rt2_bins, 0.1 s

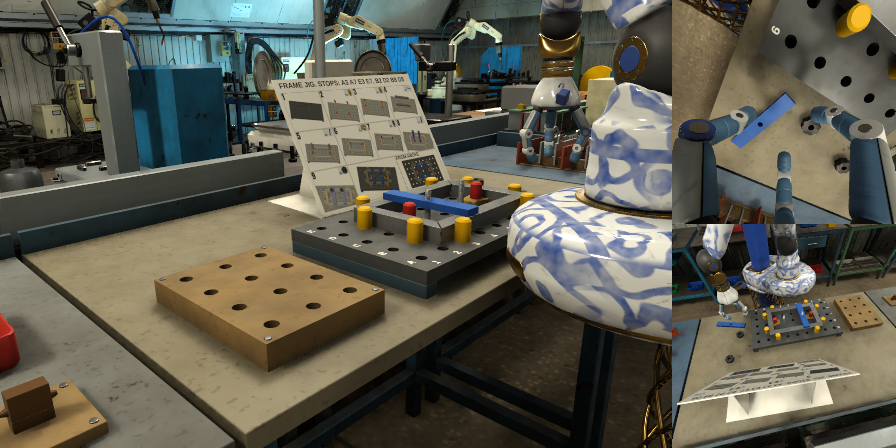R 15 -418 113, -3 3 -100, 72 -69 -4, 69, tips 0 -43 147, 37 21 146, -37 21 146. Base. Camera 432 638 298, 2 -96 -29, -100 -1 -2

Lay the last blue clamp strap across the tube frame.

0 119 122 128 128 129 115 130 128 128 128 128 128 128 128 128 128 128 128 128
